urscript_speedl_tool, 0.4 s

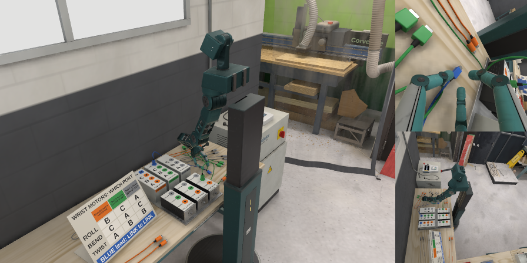R 28 1200 1710, 52 57 -63, -48 -41 -77, 34, tips 0 -25 152, 22 13 152, -22 13 153. Base. Camera 1252, -1 48 88, 100 2 0

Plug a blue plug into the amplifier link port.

speedl(in_tool([-0.010, -0.008, 0.015, 0.00, 0.00, 0.00]), a=5)
rq_move(195)
set_thumb([0.000, 0.000, 0.000])
set_index([0.000, 0.000, 0.000])
set_middle([0.000, 0.000, 0.000])
set_base([0.000, 0.000, 0.000])
